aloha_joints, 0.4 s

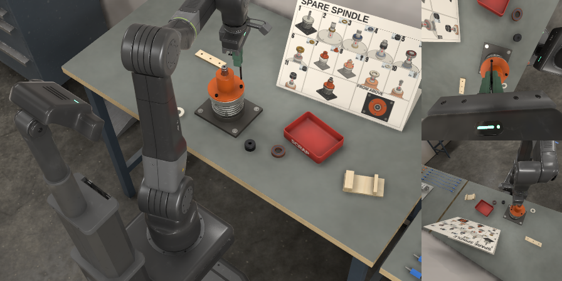R joints -21 18 82 0 80 -89, 486 92 229, 0 0 -100, -94 -33 0, 4. Torso joints 421. Base. Camera -405 -671 1349, 43 45 -78, 64 -77 -9
[-0.364, 0.311, 1.439, -0.002, 1.391, -1.548, 0.04, 0.421, 0.000, 0.000, 0.000]

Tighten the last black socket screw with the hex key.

[-0.360, 0.303, 1.449, -0.002, 1.387, -2.466, 0.00, 0.421, 0.000, 0.000, 0.000]
